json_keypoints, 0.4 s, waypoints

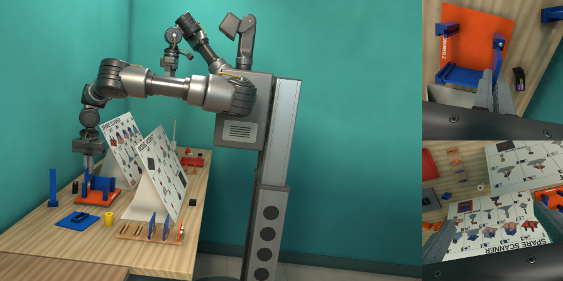R 353 -157 443, 0 0 -100, 0 100 0, 110. L 594 112 111, 0 0 -100, 100 1 0, 4. Base. Camera 120 1257 546, 2 -97 -23, -99 -4 10
{"right": {"points": [353.1, -157.5, 563.3, 353.3, -222.2, 443.1, 353.3, -92.2, 443.4]}, "left": {"points": [593.9, 112.5, 231.4, 606.0, 112.2, 111.4, 581.8, 112.0, 111.4]}, "base": [0.0, 0.0, 0.000]}

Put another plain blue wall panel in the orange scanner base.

{"right": {"points": [353.2, -157.2, 563.3, 353.3, -221.9, 443.2, 353.3, -91.9, 443.5]}, "left": {"points": [595.0, 112.0, 220.9, 605.1, 111.8, 101.0, 584.9, 111.7, 100.9]}}
